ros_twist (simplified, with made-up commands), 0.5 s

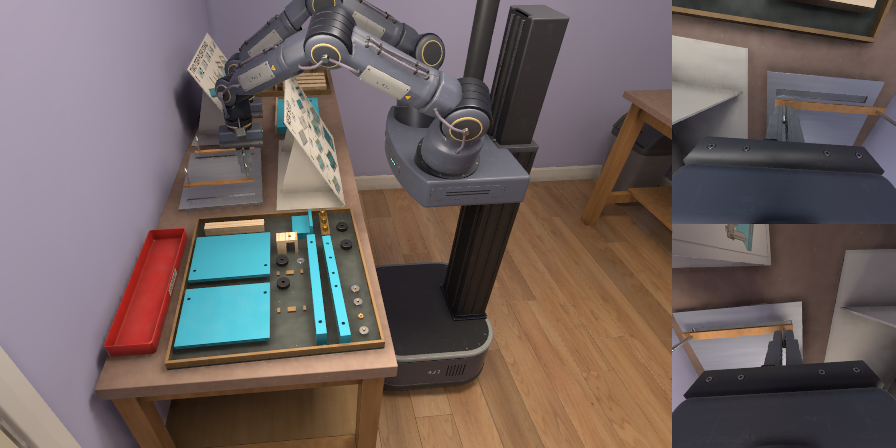R 601 -201 73, 0 0 -100, -100 -7 0, 5. L 586 38 101, 0 0 -100, 100 6 0, 5. Base. Camera 430 1081 713, -7 -78 -62, -100 9 0

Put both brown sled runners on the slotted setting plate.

right_twist: {linear: {x: 0.002, y: 0.009, z: -0.016}, angular: {x: 0.00, y: 0.00, z: 0.00}}
right_gripper: {position: 0.001}
left_twist: {linear: {x: 0.000, y: 0.009, z: -0.070}, angular: {x: 0.00, y: 0.00, z: 0.00}}
left_gripper: {position: 0.000}
cmd_vel: {linear: {x: 0.000, y: 0.000}, angular: {z: 0.000}}
